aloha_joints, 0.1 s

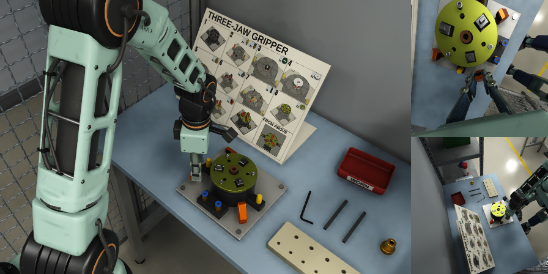R joints -24 24 -9 124 7 32 63, 408 103 74, 0 0 -100, -81 -58 0, 17. Torso joints 405. Base. Camera -28 -317 867, 50 45 -74, 67 -74 1
[-0.412, 0.427, -0.163, 2.167, 0.124, 0.556, 1.104, 0.12, 0.405, 0.000, 0.000, 0.000]

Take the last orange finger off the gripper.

[-0.409, 0.440, -0.161, 2.167, 0.127, 0.544, 1.101, 0.00, 0.405, 0.000, 0.000, 0.000]
